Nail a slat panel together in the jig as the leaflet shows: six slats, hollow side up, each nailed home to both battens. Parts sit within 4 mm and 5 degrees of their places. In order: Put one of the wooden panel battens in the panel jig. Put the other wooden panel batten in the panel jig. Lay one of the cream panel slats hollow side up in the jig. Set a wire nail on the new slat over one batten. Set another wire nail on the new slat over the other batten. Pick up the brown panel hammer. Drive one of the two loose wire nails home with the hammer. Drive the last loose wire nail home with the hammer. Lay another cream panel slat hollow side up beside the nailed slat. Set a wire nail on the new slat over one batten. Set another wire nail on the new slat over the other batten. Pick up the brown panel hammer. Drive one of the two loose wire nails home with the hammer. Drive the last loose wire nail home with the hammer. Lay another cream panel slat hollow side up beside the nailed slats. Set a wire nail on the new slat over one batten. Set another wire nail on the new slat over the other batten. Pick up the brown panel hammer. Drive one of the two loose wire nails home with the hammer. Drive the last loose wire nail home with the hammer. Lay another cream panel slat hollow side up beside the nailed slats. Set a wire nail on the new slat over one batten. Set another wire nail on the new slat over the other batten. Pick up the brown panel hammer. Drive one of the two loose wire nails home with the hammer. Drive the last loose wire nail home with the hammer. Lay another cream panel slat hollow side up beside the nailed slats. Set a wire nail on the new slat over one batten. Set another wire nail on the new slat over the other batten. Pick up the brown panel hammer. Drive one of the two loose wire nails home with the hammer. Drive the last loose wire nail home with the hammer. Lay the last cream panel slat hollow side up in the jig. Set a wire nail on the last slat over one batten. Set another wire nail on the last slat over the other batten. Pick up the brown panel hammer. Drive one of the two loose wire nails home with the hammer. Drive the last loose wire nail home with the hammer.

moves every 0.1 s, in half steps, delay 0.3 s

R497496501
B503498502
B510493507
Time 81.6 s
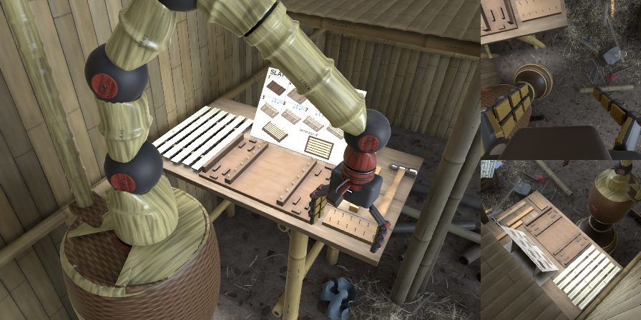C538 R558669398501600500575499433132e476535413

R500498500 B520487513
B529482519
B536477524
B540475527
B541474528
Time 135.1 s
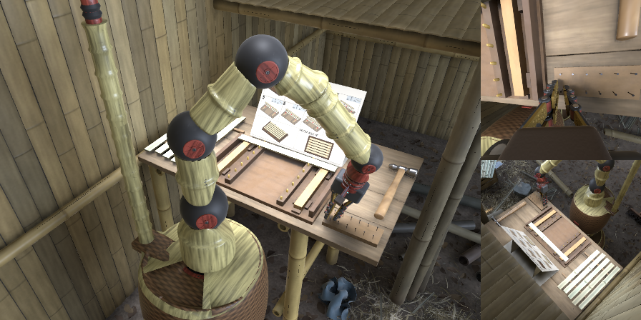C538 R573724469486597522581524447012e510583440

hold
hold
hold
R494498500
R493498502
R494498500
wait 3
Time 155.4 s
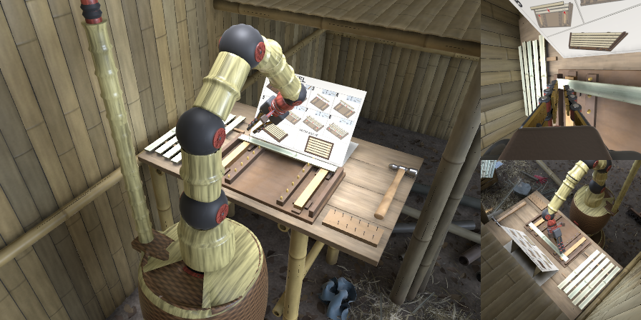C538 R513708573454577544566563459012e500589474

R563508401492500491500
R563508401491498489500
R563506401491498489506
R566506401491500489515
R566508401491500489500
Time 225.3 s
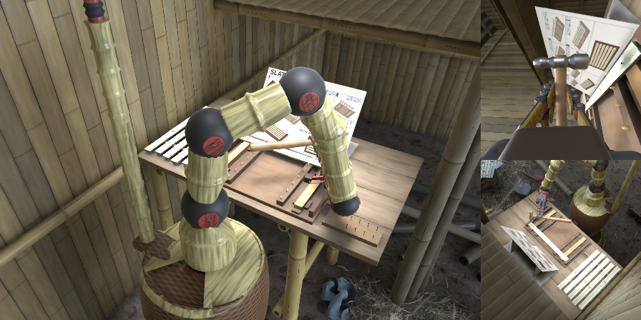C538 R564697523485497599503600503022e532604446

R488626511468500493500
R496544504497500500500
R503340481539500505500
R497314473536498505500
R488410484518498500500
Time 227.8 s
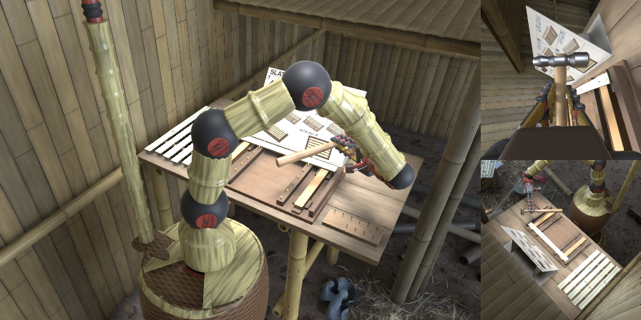C538 R584690516463528589520596478022e534598443

R550504486471484485500
R549506487471484485500
R549508490472484483500
R548508491472484483500
R546510496472484483500
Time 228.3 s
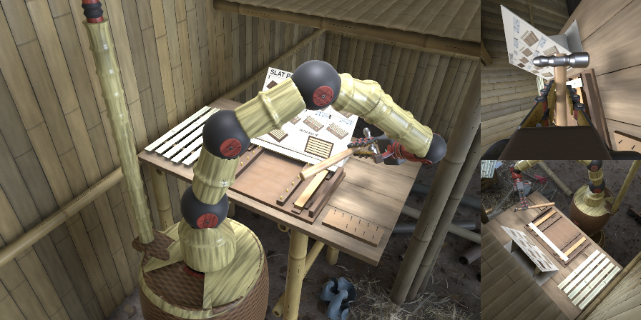C538 R599693512457555571537583458022e540600446

R547514499473484482500
R550518501475486480500
R554522505476488476500
R555524511477488472500
R552528517478488470500
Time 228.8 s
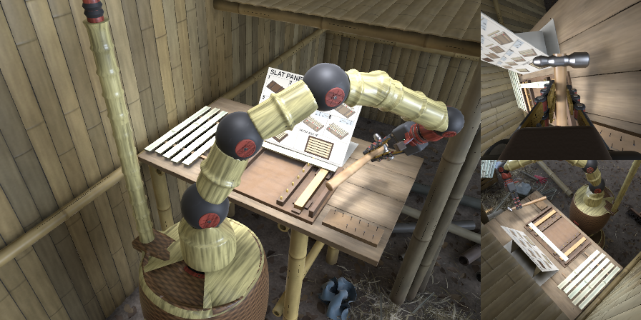C538 R611696510456575549553566446022e547605453

R552530522480490472500
R553534525480490472500
R553536525478488470500
R550536525478488470500
R548536524481488470500
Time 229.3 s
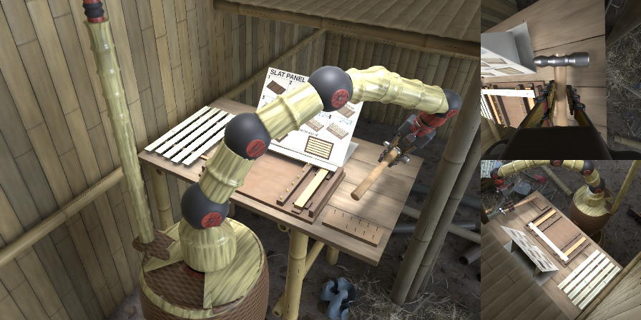C538 R628705513473593524572536441022e551610462

R542544519483490474500
R532554515486492480500
R518560510492496488500
R503558505498498493500
R496544499
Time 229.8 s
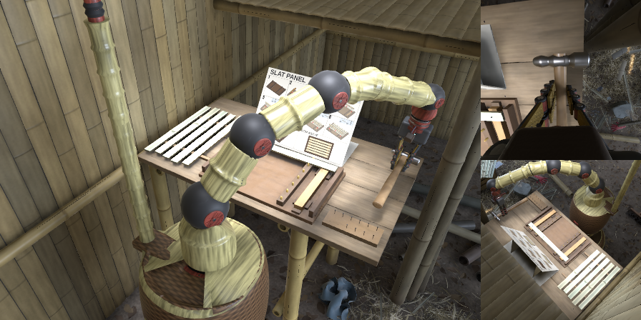C538 R642716520495600504583506444022e554618472

R494524498
R496506499
hold
hold
hold
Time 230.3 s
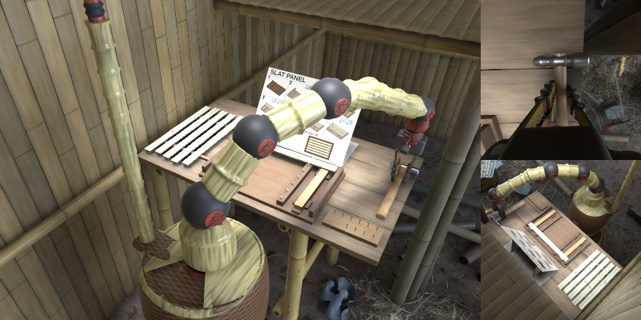C538 R645729521500600500584499446022e556624475

R497498500500500500520
hold
hold
hold
hold
hold
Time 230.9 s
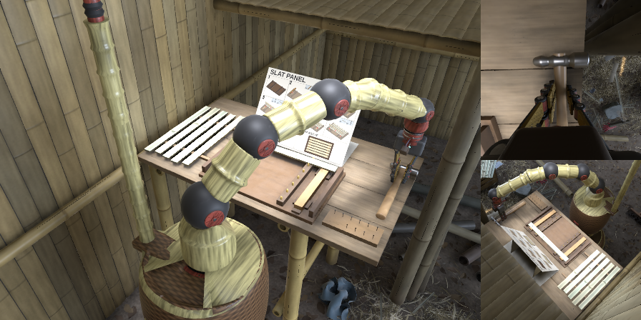C538 R645730521500600499584499446022e556625476

hold
R496496499
hold
hold
R497482500
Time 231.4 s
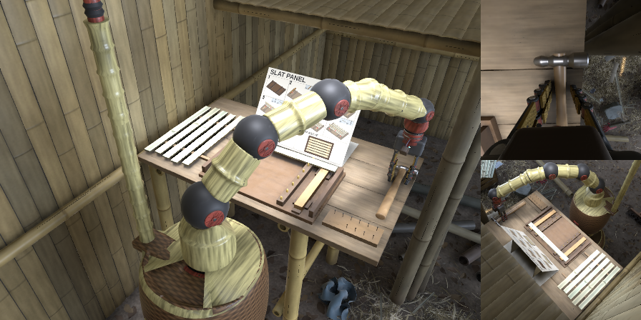C538 R645731521500600499584500446042e556625476

R499464501
R505444510501502499500
R511440518
R513450522500504500500
R510468519
R504484511
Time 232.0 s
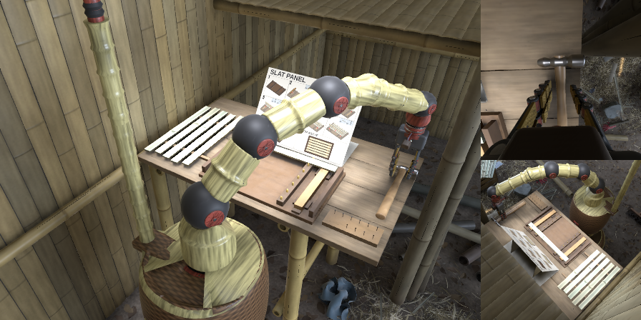C538 R645723522501600500584500445042e555623475

hold
hold
hold
hold
hold
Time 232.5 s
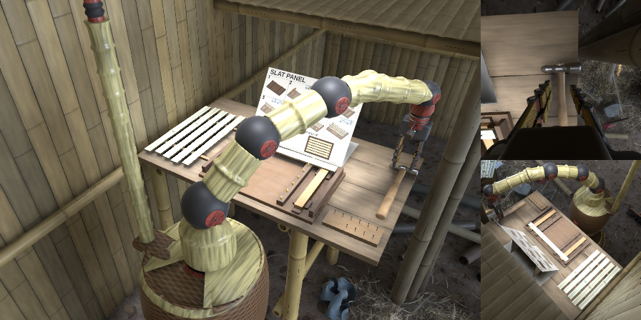C538 R648718526500600500583500444042e556624477

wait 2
R503512500
R507528501500502500500
R504542501
R501542501
R497536500
R496528499
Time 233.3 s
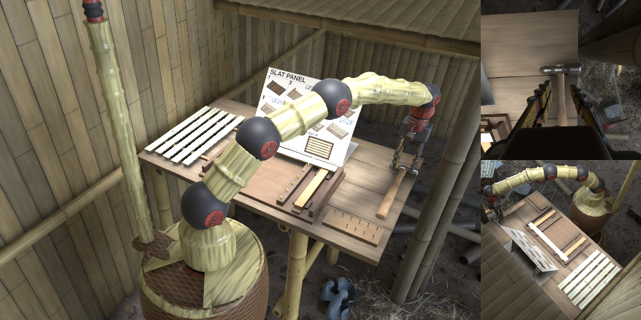C538 R649721526500600500583500444042e558627478

R497516497
hold
hold
R496494499500500500460
R496496499500500500460
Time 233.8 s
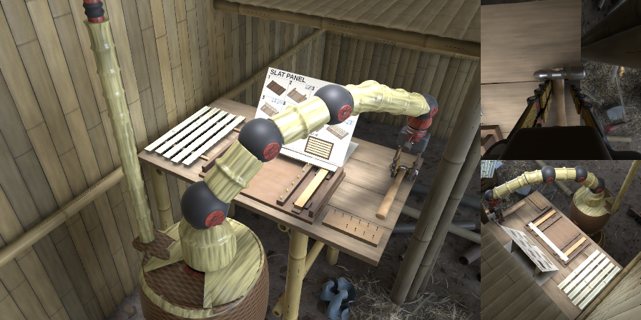C538 R649730526500600500582500443042e559631479

R497496500500500500460
hold
hold
R496496499501500499461
hold
hold
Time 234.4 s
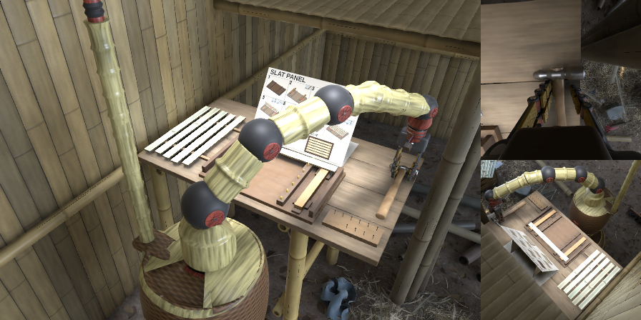C538 R649730526500600500582500443039e560631479

hold
hold
hold
hold
hold
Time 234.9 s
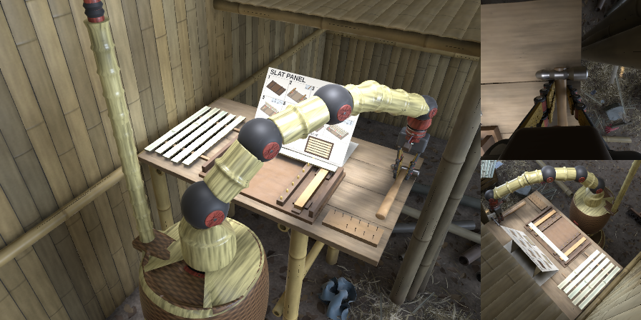C538 R649730526500600500583500444024e559630478

hold
R499494499
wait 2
R496494499500500500500
hold
R496490499
R496472499
R496448499
R487422494503502503500
R472408486508504509500
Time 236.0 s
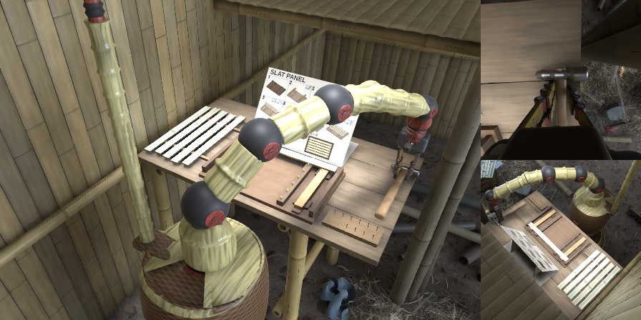C538 R649730526500600500583500444024e559630478

R455420476514506518500
R443438468521508524500
R434452463525510530500
R431452463525510530500
R430452465523510531500
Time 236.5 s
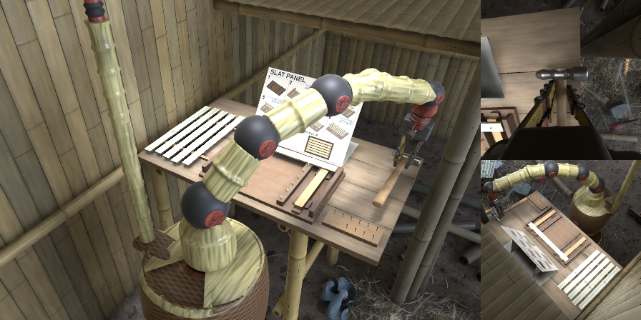C538 R644714523494600506581508442024e555620474

R428452466523510531500
R429454469523510531500
R429456475525510530500
R431462484526510528500
R434468490527512524500
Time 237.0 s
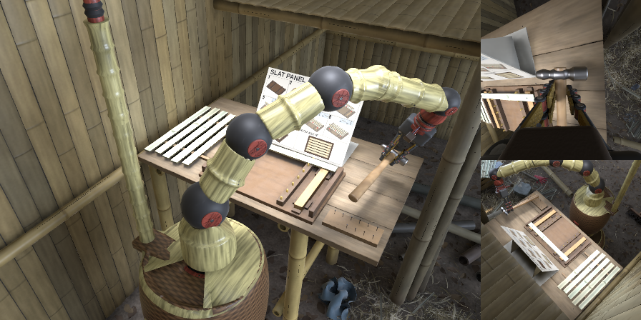C538 R627703514471591528569541440024e551609461

R443474495530514521500
R448478499532516518500
R452480503531516516500
R451480507531516516500
R450482509531516516500
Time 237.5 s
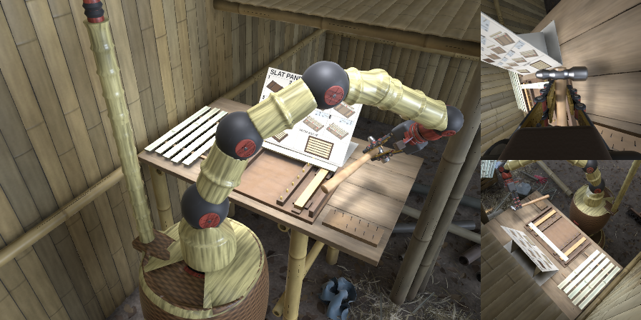C538 R610695511457573553551568447024e545602451

R448484510532516515500
R450482512532516515500
R448484513532516515500
R450484512531516516500
R450484512532516518500
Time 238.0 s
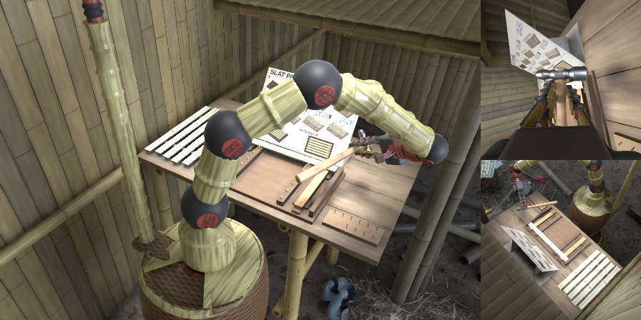C538 R597691513458549577533587463024e539599444

R450484512534516516500
R450486512532516515500
R450484512532516515500
R448484513532516515500
R450484512532516515500
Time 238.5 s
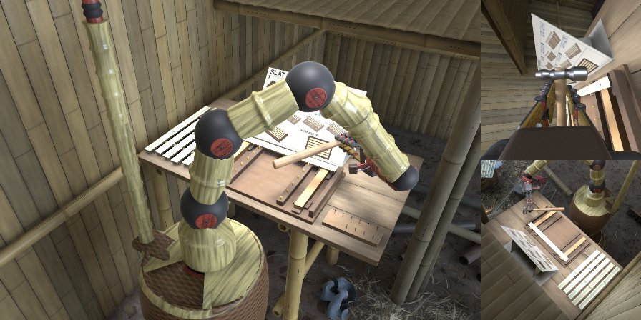C538 R584688516467519592516598486024e535599442

R453484511531514514500
R462486507523510510500
R473490506515506508500
R486494501509504505500
R493496499
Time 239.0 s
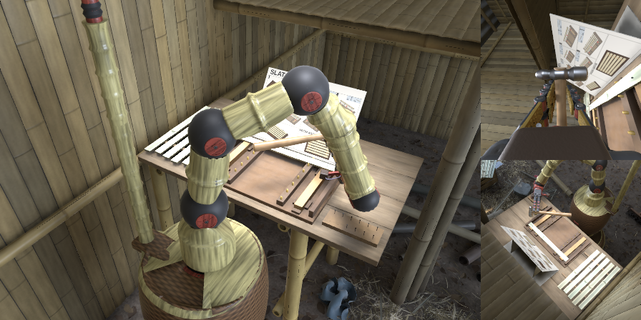C538 R573685520480491598504599510024e534602443

hold
hold
hold
hold
hold
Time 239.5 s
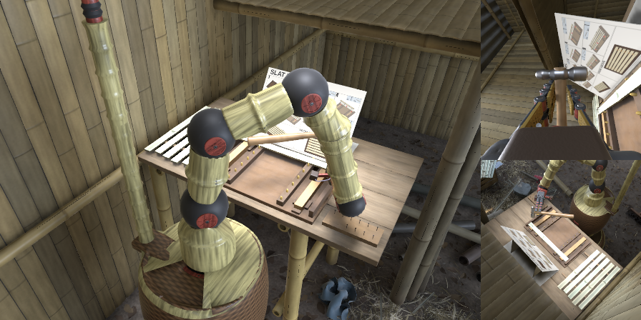C538 R569684521486480597500598520024e534604445

R502500507
R507526514496498499500
R505636531469500496500
R501712535450502493500
R496552507487502499500
R497358476530500505500
R494446489503500500500
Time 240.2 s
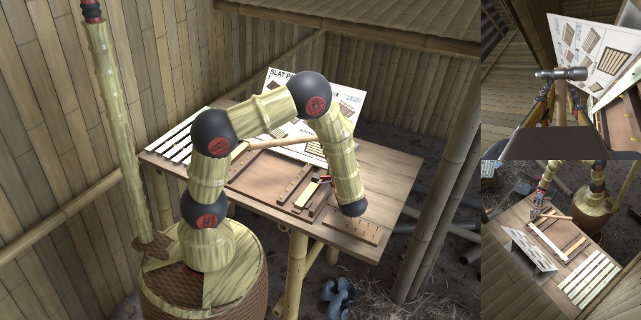C538 R570696524484489598502599511024e538608447

R488628516468500493500
R498546509496500502500
R503364481534500506500
R495448488506500500500
R487626515468500493500
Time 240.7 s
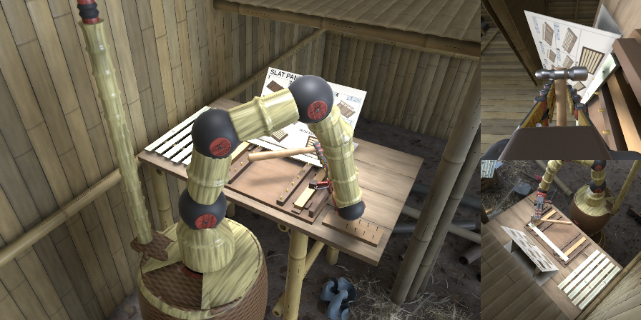C538 R569708525485500599504600500024e541612448

R495544509496500502500
R503364484532500507500
R496448489504500501500
R487626512470498495500
R495544506497500500500
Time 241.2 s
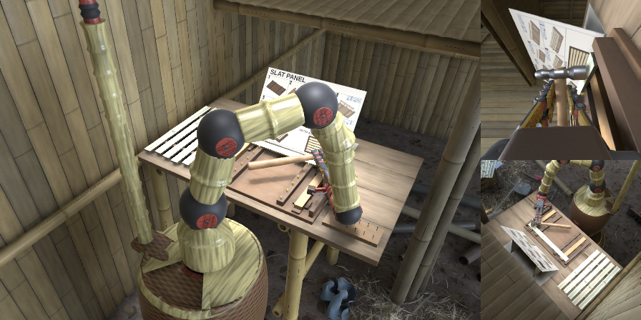C538 R568711526484500599504600500024e541614449

R505364483533500505500
R495448490504500501500
R487626515468500493500
R495544506496500502500
R503362481532500507500
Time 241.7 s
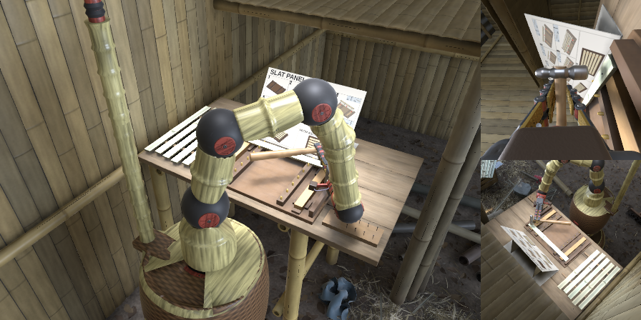C538 R570698524485489598501599511023e538609447

R496448489506500500500
R487626515468498493500
R493546507496498502500
R503362481532500507500
R496448489506500500500
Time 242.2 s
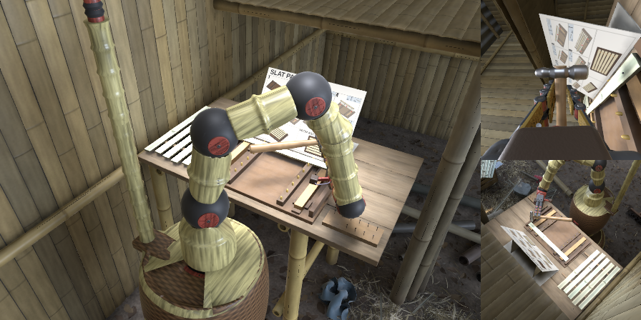C538 R569697524485493599503600508023e536607446

R488626513468500493500
R495546509496500502500
R503362481532500507500
R496450489506500500500
R488626513468500493500
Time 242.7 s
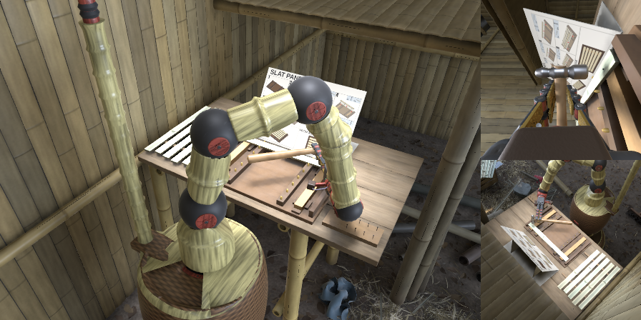C538 R567709525484500599503600501023e540613448

R495546509496500502500
R503364481533500505500
R495450490506498500500
R487626515468498493500
R496544507494500500500
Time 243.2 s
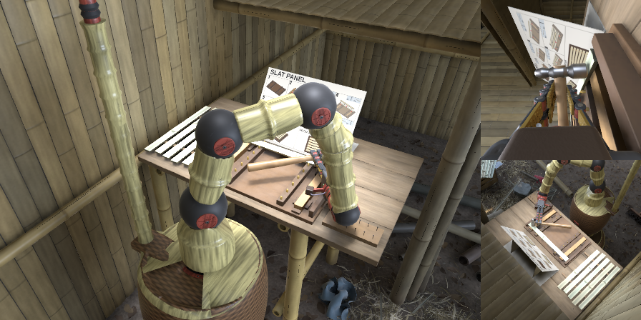C538 R568709526485497599502600504024e540614448

R503364481532502507500
R496450489506500500500
R487628515468498493500
R496544507496500502500
R503342479537500506500
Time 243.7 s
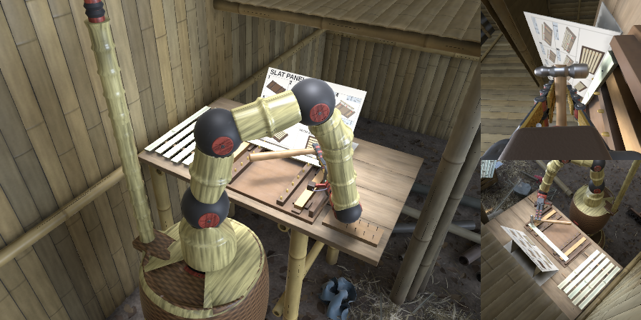C538 R568704525485493599501600507023e536609446

R498316469537498503500
R489412482518498500500
hold
hold
hold
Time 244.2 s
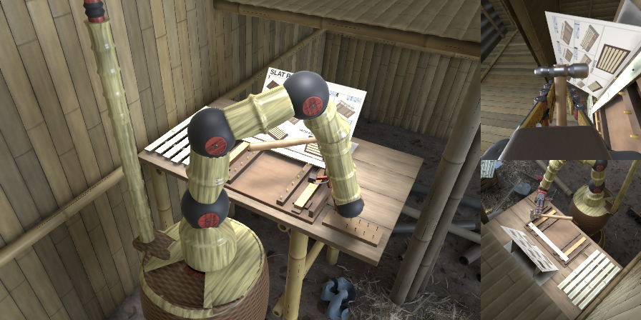C538 R567687522485483597501599517023e533605445

hold
hold
hold
hold
hold
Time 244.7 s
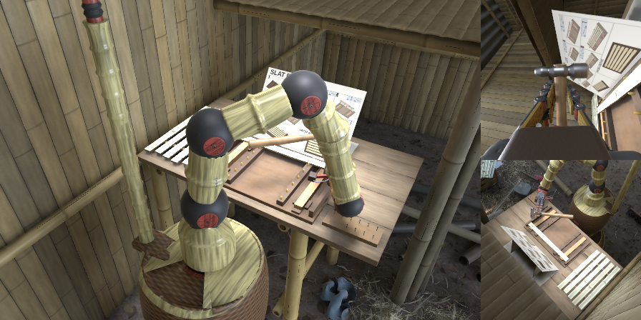C538 R567686522485480597500598520023e533605445

hold
R488490505499494499500
R477486514494488498500
R462480525488480495500
R450478533484474494500
R444474536484472494500
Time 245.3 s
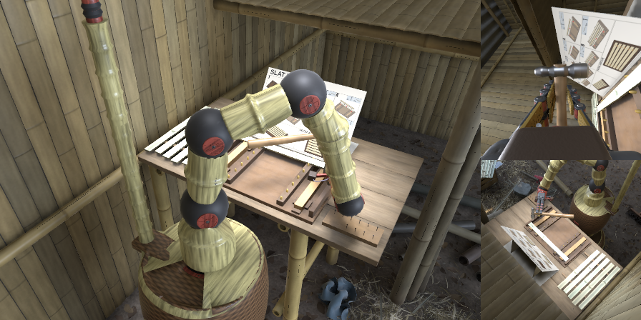C538 R566686522483481597500598519023e533605446

R443474538483470495500
R443476535483468495500
R443480535484470494500
R441482536484472494500
R437484541488474495500
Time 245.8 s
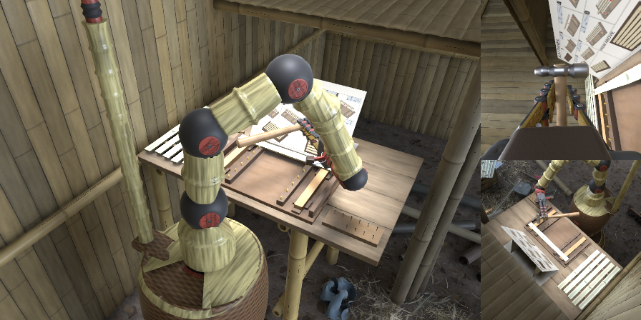C538 R553681532459497591501600504023e525598449

R428486546499484501500
R418488553509494505500
R411492555515500508500
R410498554515500508500
R411502555513500509500
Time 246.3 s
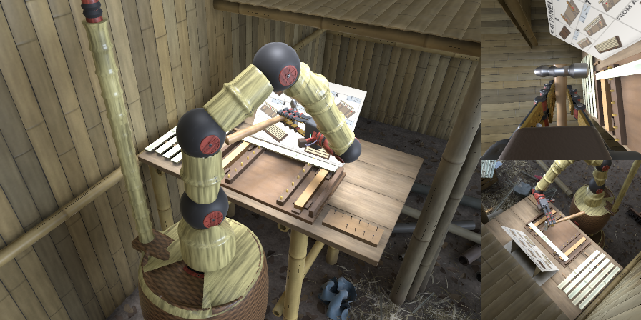C538 R538678541441506580504600495023e519593456

R414504555513500509500
R415504553515500508500
R419504549515500508500
R439502536510500506500
R459500522506500505500
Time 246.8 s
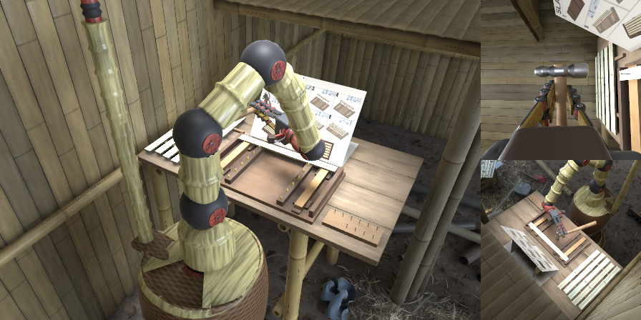C538 R513678558440491580497600508023e512595465

R482496508
R494496500
R503496497503502500500
hold
hold
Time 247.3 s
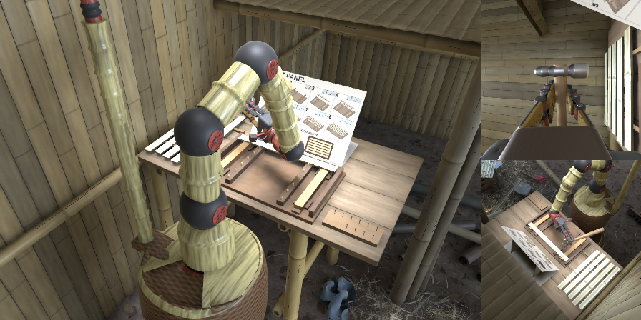C538 R501679566441484579492599515023e509599473

hold
R500494497
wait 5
R504496496
hold
hold
hold
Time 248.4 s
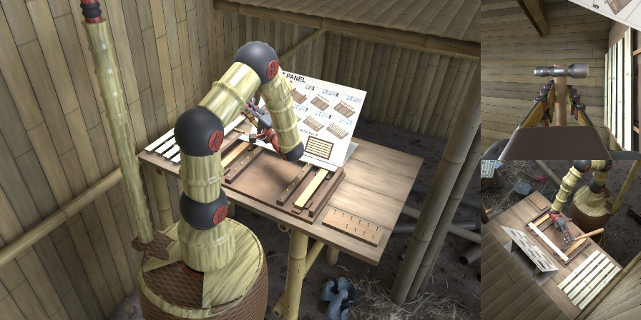C538 R501680566441483579493599515023e509599473

R501494493500500503500
R501516490497498500500
R493628505475500483500e534540540
R488710519460502470500e542564564
R496554504490502494500
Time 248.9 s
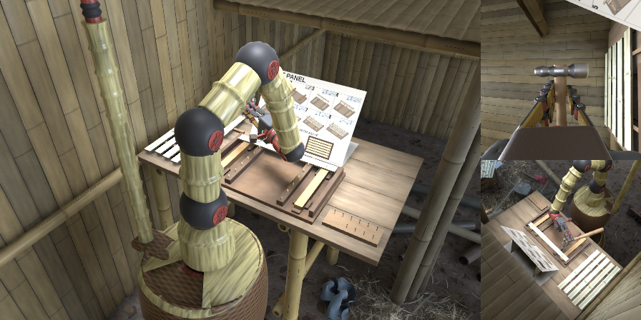C538 R501680565441483579492599515023e509599473

R509358481524500518500
R501444487503500503500
R488628505475498480500
R499548507497500500500
R512364489527500521500
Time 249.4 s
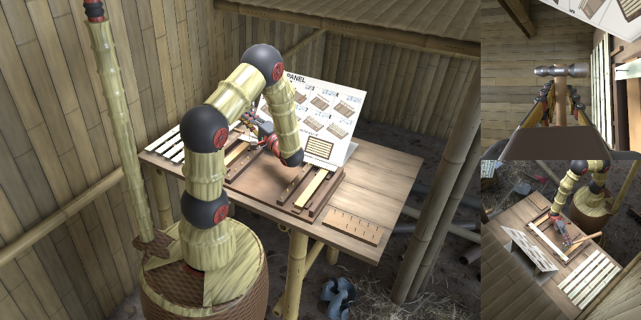C538 R501691567441492581497600508023e512602476

R501444487506500502500
R485626502475498480500
R498548506496500499500
R515344486530500524500
R512312471530500521500
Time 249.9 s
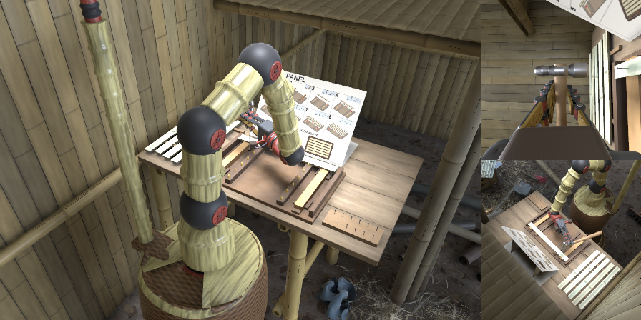C538 R500696565440498580502600503023e511600475

R500412476516498509500
hold
hold
hold
hold
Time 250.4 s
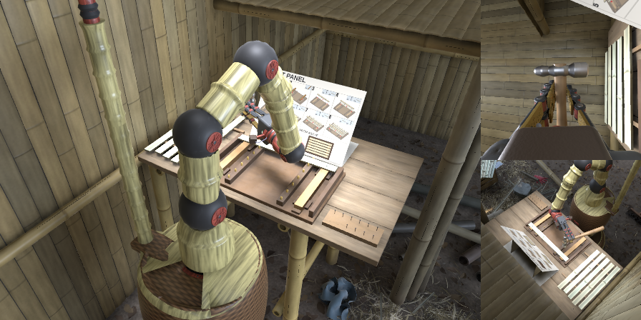C538 R501679563441483579492598515023e509598472

hold
hold
hold
hold
hold
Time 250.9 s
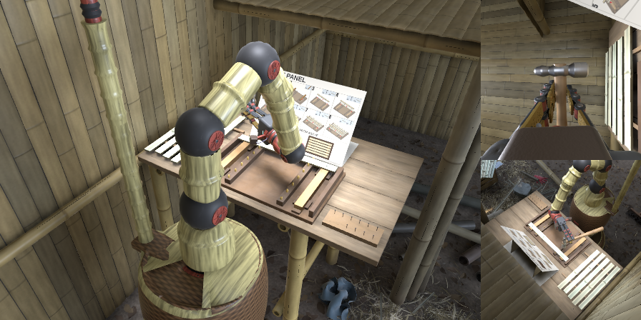C538 R501680564441482579491598516023e509599473

R490632515475500480500
R483724525457502467500
R495570506488502492500
R510360482522500517500
R501446487503500503500
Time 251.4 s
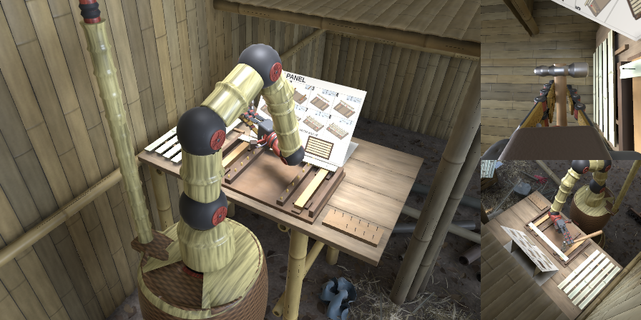C538 R500697566440497580501600504023e511601475

R488630505475500480500
R498550506496500499500
R512366489527498521500
R502448489503500503500e492476488
R486628501475500480500e528542546
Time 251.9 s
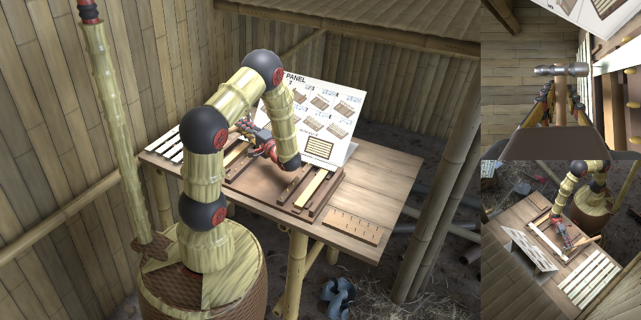C538 R499707567441503580504600499023e513606479

R497546503496500499500
R512366489527500521500
R502446489504500501500
R485626502476498479500
R497546503496500499500
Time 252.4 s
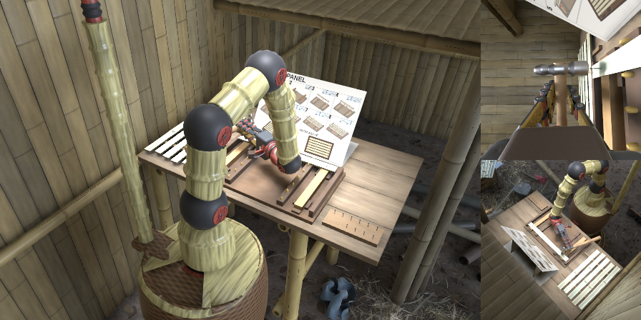C538 R500699568441496581499600504023e515608481

R513366488525500520500
R502448489503500503500
R485626502475498480500
R496548504496500499500
R512364489527500521500
